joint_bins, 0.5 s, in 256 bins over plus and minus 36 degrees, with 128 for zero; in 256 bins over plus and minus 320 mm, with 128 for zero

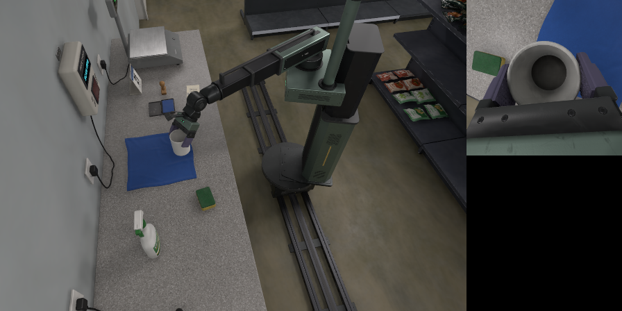R joints -46 139 140 5 -51 -8, 596 578 1123, 39 50 -77, 79 -62 0, 79. Torso joints 794. Base. Camera 251 1387 2131, 8 -60 -80, -99 -13 0

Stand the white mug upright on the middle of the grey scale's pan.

128 128 128 128 128 128 188 128 149 67 102
